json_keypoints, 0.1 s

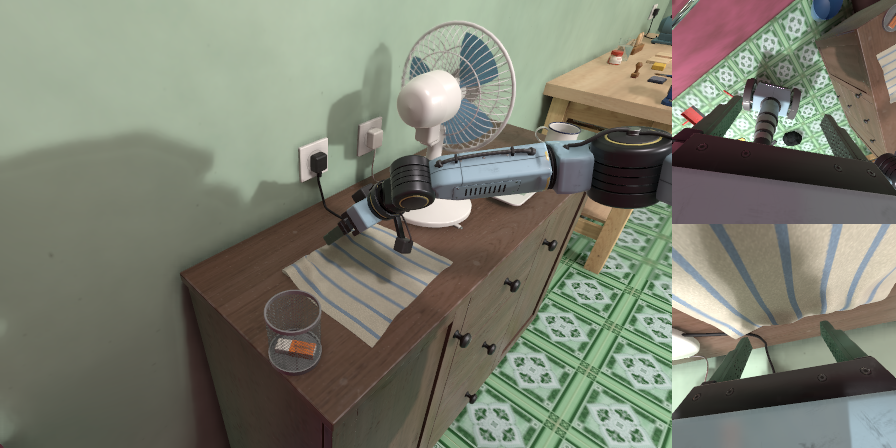R 591 -648 850, 45 -46 -77, 71 70 0, 96. L 421 -31 1201, 0 0 -100, 0 -100 0, 110. Camera 626 23 1337, -1 -81 -58, -100 0 2
{"right": {"points": [537.0, -593.2, 942.1, 549.7, -688.7, 850.1, 632.5, -607.6, 850.3]}, "left": {"points": [420.9, -30.9, 1321.1, 421.1, -96.0, 1201.1, 420.9, 34.0, 1201.1]}}

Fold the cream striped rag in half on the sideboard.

{"right": {"points": [508.8, -603.3, 966.4, 519.9, -683.2, 865.0, 588.8, -614.4, 865.2]}, "left": {"points": [420.8, -31.2, 1321.0, 421.0, -96.3, 1201.1, 420.8, 33.7, 1201.0]}}
